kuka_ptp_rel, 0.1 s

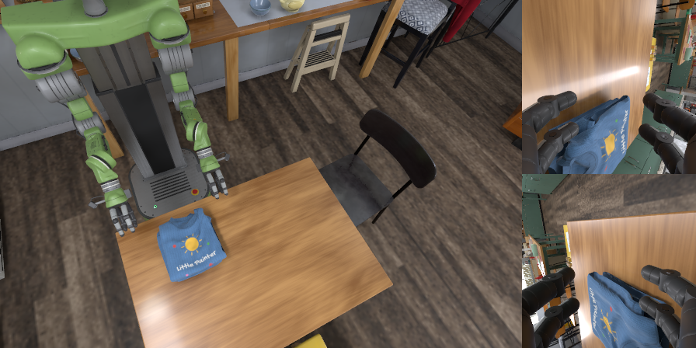R joints -6 -43 54 106 15 -73 -154, 526 -171 140, 82 0 -57, -57 0 -82, 67, tips 18 -42 147, 18 41 147, -18 41 147, -18 -41 147. L joints -4 -44 54 107 16 -73 -155, 522 182 140, 82 1 -57, 57 1 82, 67, tips 19 42 147, 18 -41 147, -18 -41 147, -18 41 147. Torso joints 631. Base. Camera 1040 46 1205, -43 26 -86, 42 90 6

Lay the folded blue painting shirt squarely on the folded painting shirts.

R: PTP_REL {A1 -0.22, A2 -0.91, A3 -0.01, A4 1.14, A5 -0.30, A6 0.21, A7 0.15}
R: GRIP(77.5)
R: SET_thumb({thumb_x 0.0, thumb_y -1.4, thumb_z 0.0})
R: SET_index({index_x 0.0, index_y 1.4, index_z 0.0})
R: SET_middle({middle_x 0.0, middle_y 1.3, middle_z 0.0})
R: SET_ring({ring_x 0.0, ring_y -1.4, ring_z 0.0})
L: PTP_REL {A1 -0.26, A2 -1.00, A3 -0.12, A4 1.28, A5 -0.46, A6 0.41, A7 0.11}
L: GRIP(77.4)
L: SET_thumb({thumb_x 0.0, thumb_y 1.4, thumb_z 0.0})
L: SET_index({index_x 0.0, index_y -1.4, index_z 0.0})
L: SET_middle({middle_x 0.0, middle_y -1.3, middle_z 0.0})
L: SET_ring({ring_x 0.0, ring_y 1.8, ring_z 0.0})
